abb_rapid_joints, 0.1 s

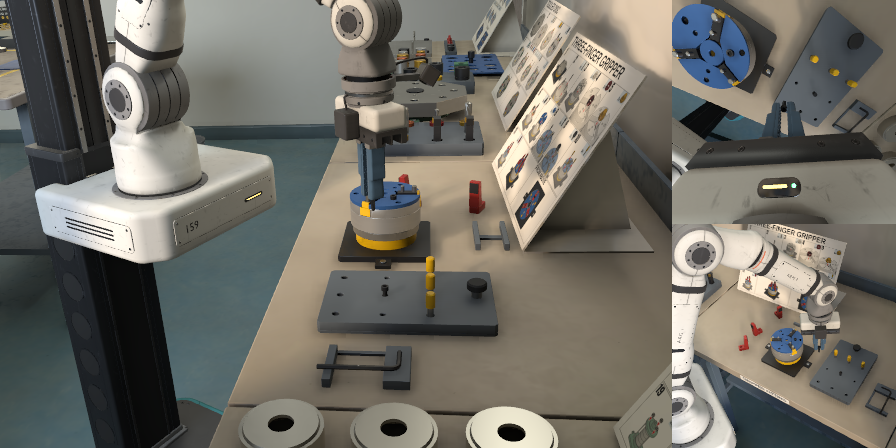R joints 2 18 117 0 44 -63, 506 -14 142, 0 0 -100, 88 -48 0, 9. Torso joints 524. Base. Camera 981 -771 468, -53 75 -39, 83 56 -5
MoveAbsJ [1.8,18.1,117.5,0.2,44.4,-63.0], vmax, fine, tool0;
g_MoveTo 8.8;
Set_torso [523.9];
Set_base [0.0,0.0,0.0];

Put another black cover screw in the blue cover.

MoveAbsJ [-2.1,15.2,121.0,0.1,43.7,-75.1], vmax, fine, tool0;
g_MoveTo 0.0;
